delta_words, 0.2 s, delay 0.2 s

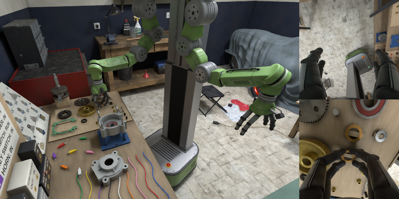R -322 616 954, 0 100 0, 78 0 62, 7, tips 18 -15 146, 18 8 146, -18 15 146, -18 -18 147. L 470 518 594, 0 100 0, -98 0 -20, 126, tips 18 74 147, 18 -74 147, -18 -74 147, -18 74 147. Base. Camera 645, 0 52 85, 100 1 0

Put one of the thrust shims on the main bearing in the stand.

R up 23 tipaway 0 close 6t500504498i500493498m500496499r500509498 L right 0 B500500500
